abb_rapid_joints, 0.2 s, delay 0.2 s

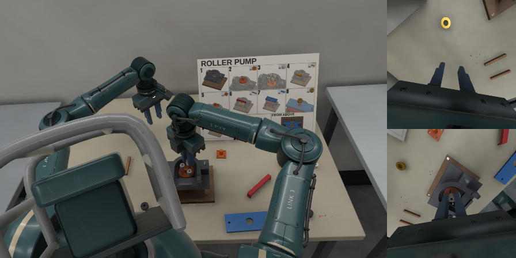R joints 101 11 -87 92 -79 94 -69, 415 26 123, 0 0 -100, -49 -87 0, 14. L joints 96 29 -86 63 92 -98 -85, 586 208 111, 0 0 -100, -87 49 0, 32. Torso joints 268. Base. Camera -113 -195 814, 67 25 -70, 27 -96 -7
T_ROB_R: MoveAbsJ [101.3,10.7,-87.4,91.7,-78.8,94.4,-68.9], vmax, fine, tool0;
T_ROB_R: g_MoveTo 14.4;
T_ROB_L: MoveAbsJ [96.1,28.6,-86.3,62.8,91.9,-98.3,-84.6], vmax, fine, tool0;
T_ROB_L: g_MoveTo 32.5;
Set_torso [268.3];
Set_base [0.0,0.0,0.0];

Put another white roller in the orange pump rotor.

T_ROB_R: MoveAbsJ [100.8,10.7,-87.9,91.0,-79.4,94.0,-69.7], vmax, fine, tool0;
T_ROB_R: g_MoveTo 0.5;
Set_base [0.0,-0.1,0.0];
